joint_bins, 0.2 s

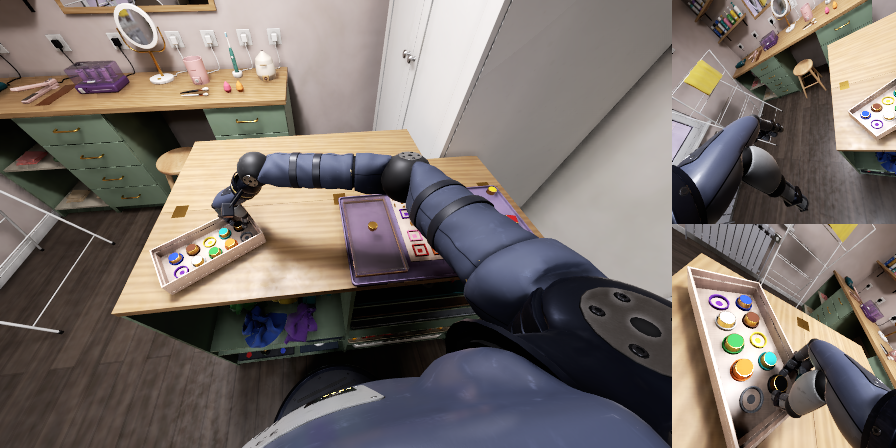R joints 75 13 -86 75 71 -50 9, 598 78 31, 1 1 -100, 57 82 1, 12, tips 14 27 124, 16 63 125, 6 45 62, -10 43 56, -22 41 51. L joints 86 96 -48 126 87 -94 44, 380 421 309, 0 0 -100, -97 -26 0, 96, tips 15 12 123, 21 -106 124, 4 -106 125, -13 -107 122, -28 -104 102. Torso joints 687. Camera 120 -28 533, 58 -23 -78, -37 -93 0

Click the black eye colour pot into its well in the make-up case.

130 129 129 130 128 126 129 39 127 124 129 128 133 129 128 128 128 128 128 128 128 128 128 128 128 128 129 128 128 128 255 128 128 128 128 128 128 128 128 128 128 128 128 128 128 128 128
